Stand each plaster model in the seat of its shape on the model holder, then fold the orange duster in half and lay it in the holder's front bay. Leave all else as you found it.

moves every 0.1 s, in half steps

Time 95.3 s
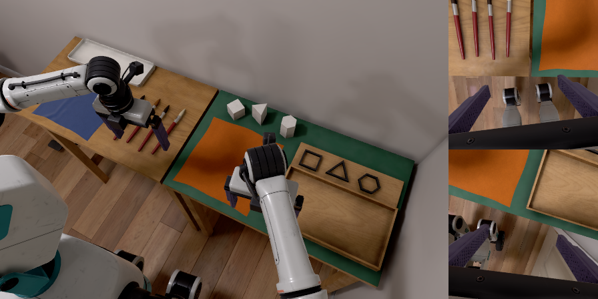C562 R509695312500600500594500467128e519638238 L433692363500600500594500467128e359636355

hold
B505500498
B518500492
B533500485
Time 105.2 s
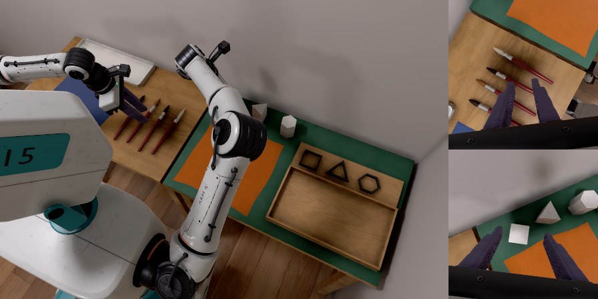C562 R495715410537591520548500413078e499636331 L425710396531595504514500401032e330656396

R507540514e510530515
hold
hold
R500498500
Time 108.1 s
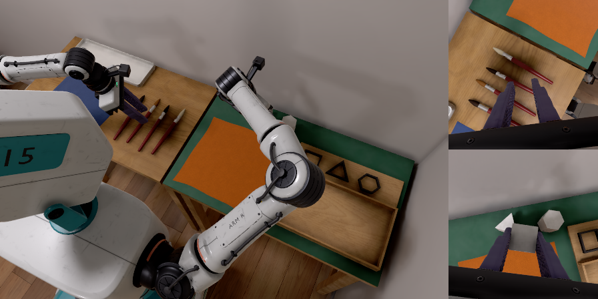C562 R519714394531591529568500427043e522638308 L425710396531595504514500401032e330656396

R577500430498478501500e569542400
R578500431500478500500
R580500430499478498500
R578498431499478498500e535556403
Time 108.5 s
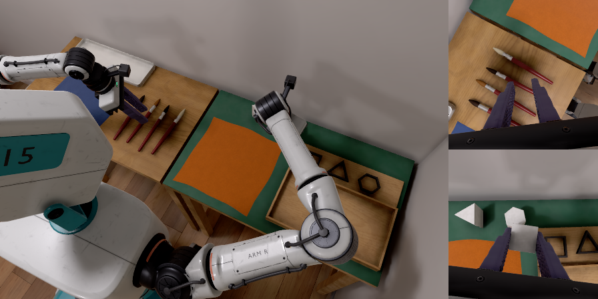C562 R537714378525590534580500440043e536648285 L425710396531595504514500401032e330656396

R576502432498478501500e527562409
R573508436498480501500
R561518446499482498500
R534542470499490498500
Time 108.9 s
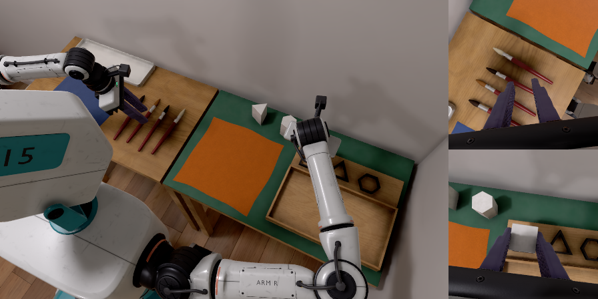C562 R551718365520591537588501452043e540661266 L425710396531595504514500401032e330656396

R513556489499496498500
R501536497
hold
hold
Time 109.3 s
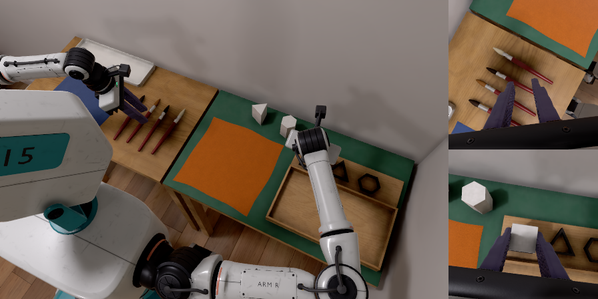C562 R551724365520591537588500453043e540664265 L425710396531595504514500401032e330656396

hold
R502512499502500495500
R503524496503500488500
R501522497505500487500
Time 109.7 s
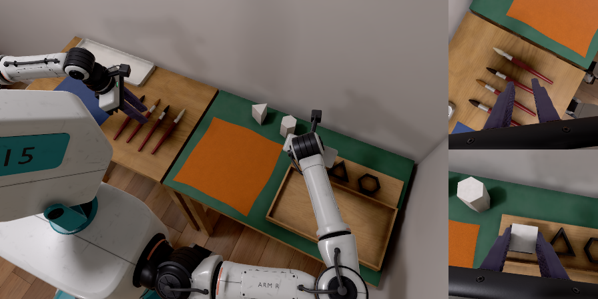C562 R552727364525589538588495453043e540665264 L425710396531595504514500401032e330656396

R497514499504500489500
R497510499502500495500
R500508500
R497506499
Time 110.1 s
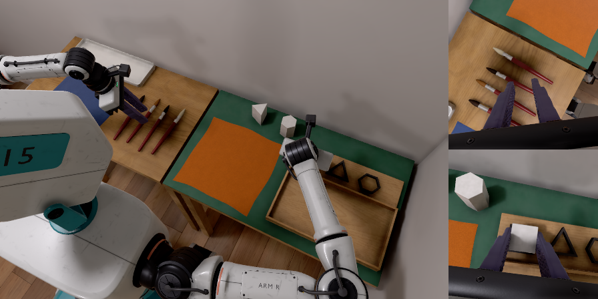C562 R552730364529587540588493453043e541667263 L425710396531595504514500401032e330656396

hold
R497502499499500507500
R500506500496500515500
R503512501495500513500
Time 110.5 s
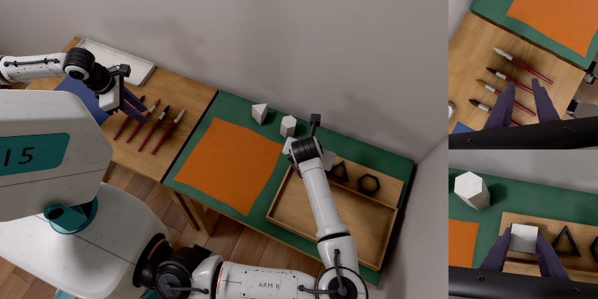C562 R551731364522590538588498453043e541667263 L425710396531595504514500401032e330656396

R503512501497500508500
R503506501
hold
R500500500
hold
R500500500500500500515
hold
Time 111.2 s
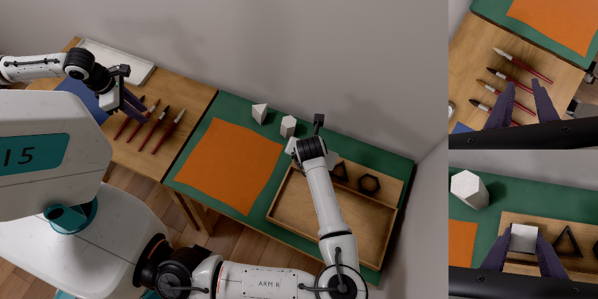C562 R552732364520591537588500453043e541667264 L425710396531595504514500401032e330656396

hold
hold
hold
hold
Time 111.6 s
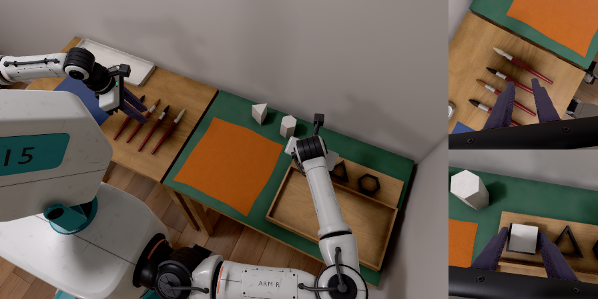C562 R552732364520591537588500453058e541667264 L425710396531595504514500401032e330656396

R500494500
R500458500
R499424503
R492422515498498501500
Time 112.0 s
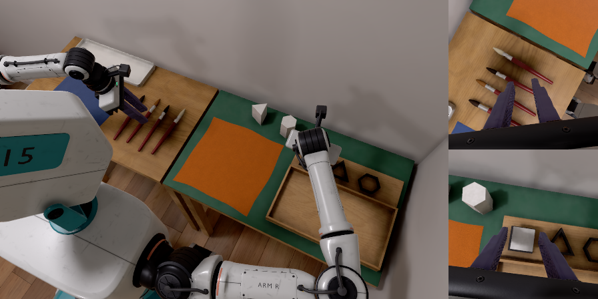C562 R551721365520590538588500453058e540665264 L425710396531595504514500401032e330656396

R483440533498494501505
R471468559500492500500
R460490577500488500508
R455500586500486500500 L500500500
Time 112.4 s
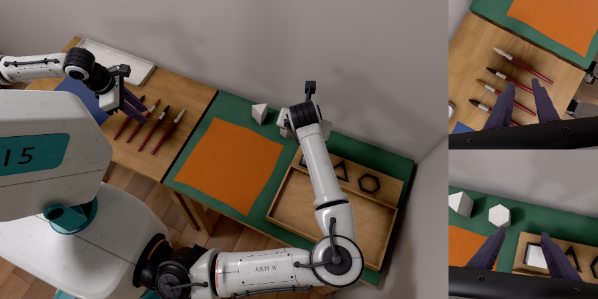C562 R544715379517591538592500460066e540658276 L425710396531595504514500401032e330656396

R456504583500486500500
R464514568502488499500
R475526550502492499500
R488520526
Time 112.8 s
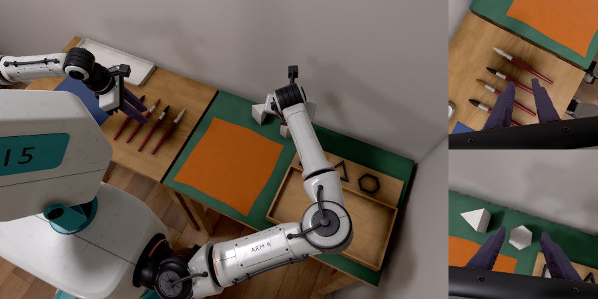C562 R537719393514591539595500467066e537656291 L425710396531595504514500401032e330656396

hold
hold
hold
R500500500
hold
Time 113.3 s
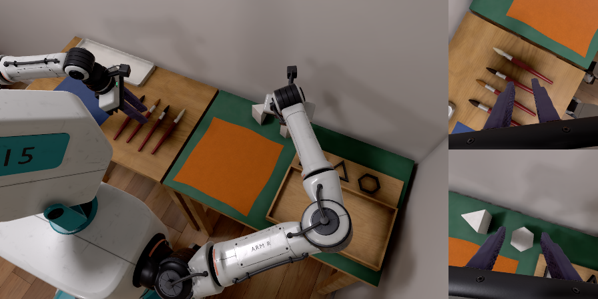C562 R537719393514591540594500467066e537656291 L425710396531595504514500401032e330656396

R500518500500498500500
R500552500
R502564499500498500500e504516503
R502550499
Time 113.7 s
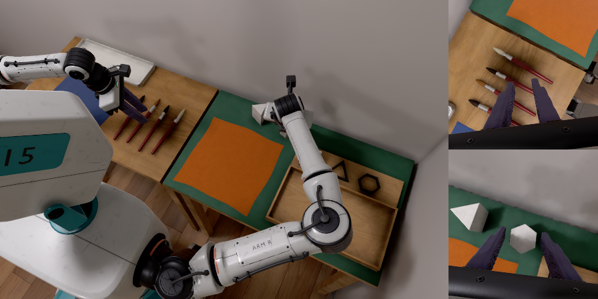C562 R537729393513591540595500469066e538659292 L425710396531595504514500401032e330656396

R500526500
hold
hold
R500498500501500502460
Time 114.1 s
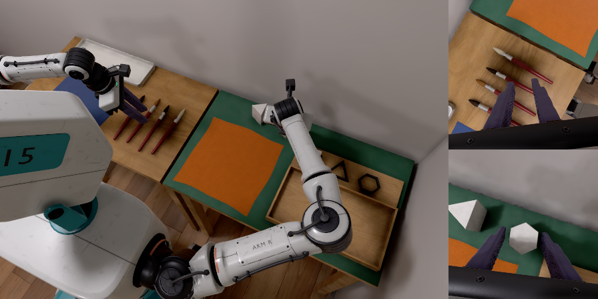C562 R537732393513591540595500469066e538660292 L425710396531595504514500401032e330656396

R500500500501498502460
R500500500500500500460
R498500501500500500460
R498500501500500500490
